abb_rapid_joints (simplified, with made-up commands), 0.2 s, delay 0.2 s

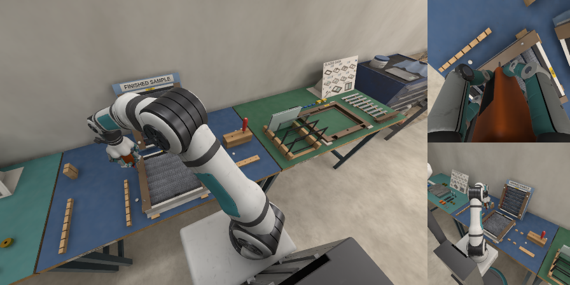R joints -36 33 87 0 56 126, 556 357 217, 4 3 -100, 0 -100 -3, 39, tips 0 -27 146, 29 -15 147, 18 21 144, -9 27 143, -19 2 143. Torso joints 753. Base. Camera 13 158 845, 59 -26 -76, -40 -92 0
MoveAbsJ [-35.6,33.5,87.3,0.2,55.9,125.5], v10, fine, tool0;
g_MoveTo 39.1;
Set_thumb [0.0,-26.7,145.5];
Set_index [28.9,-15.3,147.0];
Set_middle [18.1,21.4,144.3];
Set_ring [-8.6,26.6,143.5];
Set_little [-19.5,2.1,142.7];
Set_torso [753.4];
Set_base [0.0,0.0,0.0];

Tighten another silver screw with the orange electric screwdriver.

MoveAbsJ [-41.5,23.4,102.9,0.0,50.6,131.6], v400, fine, tool0;
g_MoveTo 24.2;
Set_thumb [0.0,-2.2,132.3];
Set_index [-8.0,0.1,123.0];
Set_middle [1.2,-2.0,127.3];
Set_ring [3.7,0.3,126.7];
Set_little [8.3,2.8,123.9];
Set_base [0.1,0.2,0.0];
